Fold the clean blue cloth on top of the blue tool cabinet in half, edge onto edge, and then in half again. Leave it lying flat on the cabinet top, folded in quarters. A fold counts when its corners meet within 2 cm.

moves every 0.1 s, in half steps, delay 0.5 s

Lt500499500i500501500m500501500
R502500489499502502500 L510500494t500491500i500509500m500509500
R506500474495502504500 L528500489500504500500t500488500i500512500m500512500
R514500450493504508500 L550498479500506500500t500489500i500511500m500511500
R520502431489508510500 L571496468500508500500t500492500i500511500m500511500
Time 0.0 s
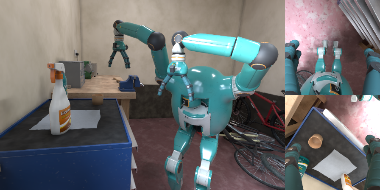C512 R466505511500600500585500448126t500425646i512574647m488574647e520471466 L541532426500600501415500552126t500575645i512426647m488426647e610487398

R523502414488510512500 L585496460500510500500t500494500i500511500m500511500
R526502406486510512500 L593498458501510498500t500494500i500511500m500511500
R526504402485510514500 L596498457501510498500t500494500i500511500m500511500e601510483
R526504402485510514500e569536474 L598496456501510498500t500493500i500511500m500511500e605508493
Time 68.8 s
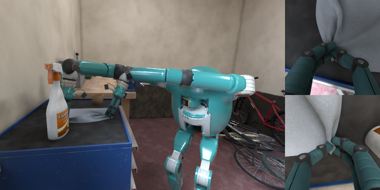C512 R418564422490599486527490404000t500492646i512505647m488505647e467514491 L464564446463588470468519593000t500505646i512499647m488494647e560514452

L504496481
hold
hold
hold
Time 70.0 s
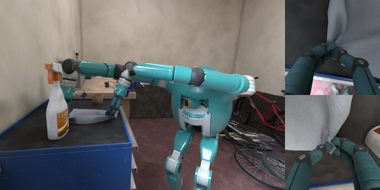C512 R418564422490599486527490404000t500492646i512505647m488505647e467514491 L467561435463590477468511594000t500506646i512499647m488494648e563512440

L499514502
Lt500494497
Lt500493497i500505498m500507497
Lt500492497i500506498
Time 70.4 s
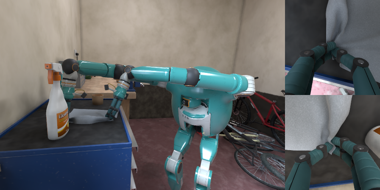C512 R418564422490599486527490404000t500492646i512505647m488505647e467514491 L467565436465587466469523592000t500506646i512499647m488494648e561514446

L500510500503500499500i500506497
L499510502509500501500t500499498i500499498m500501498
L498510503512500503500t500512500i500489500m500489500
L497510505514500504500t500519500i500476501m500486499
L499508506514500504500t500520500i500480500m500486499
L499508506512502503500t500518500i500485499m500483500
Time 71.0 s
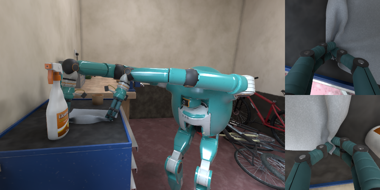C512 R418564422490599486527490404000t500492646i512505647m488505647e467514491 L466565436465587465469525592000t500505646i512499647m488494647e561514446

L498508508509502501500t500516501i500493499m500490500
L497508510506500501500t500514502m500496501
L496508511506500501500t500512502
L497508510t500510502
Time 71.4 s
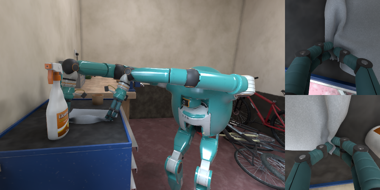C512 R418564422490599486527490404000t500492646i512505647m488505647e467514491 L466566437463588471468517593013t500515644i512484647m488484646e562514443

L497508510504500500500
L497508510504500500500t500502501i500502500m500503499
L495508509t500494500i500505499m500506499
L497508510503502499500t500488498i500509498m500510498
